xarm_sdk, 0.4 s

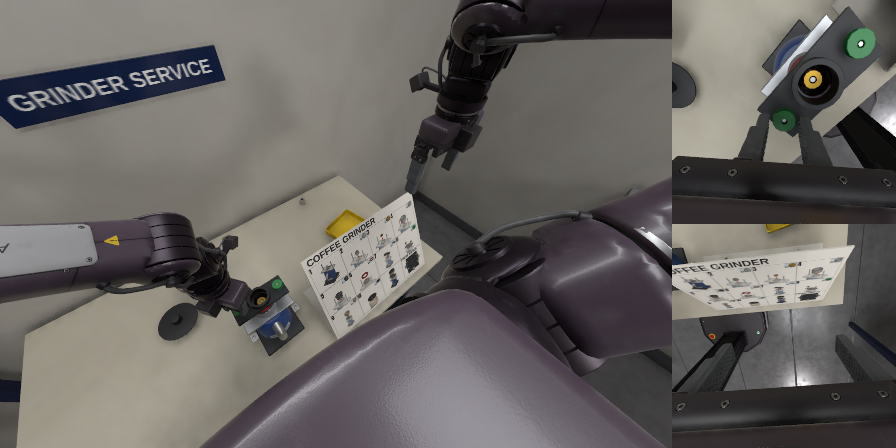R 283 -427 463, 0 0 -100, 0 -100 0, 110. L 399 22 227, -1 0 -100, -80 -60 0, 32. Base. Camera 114 -50 751, 50 -39 -77, -62 -79 0
right.set_servo_cartesian([283.4, -427.1, 463.4, -179.9, 0.1, 0.0])
right.set_gripper_position(850)
left.set_servo_cartesian([399.0, 21.7, 226.8, 179.9, 0.4, -53.1])
left.set_gripper_position(245)
base.move(0.0, 0.0, 0.0)

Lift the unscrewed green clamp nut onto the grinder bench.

right.set_servo_cartesian([283.6, -427.0, 463.5, -179.9, 0.1, 0.0])
left.set_servo_cartesian([399.4, 21.7, 219.3, 179.8, 0.1, -108.3])
base.move(0.0, -0.1, 0.0)
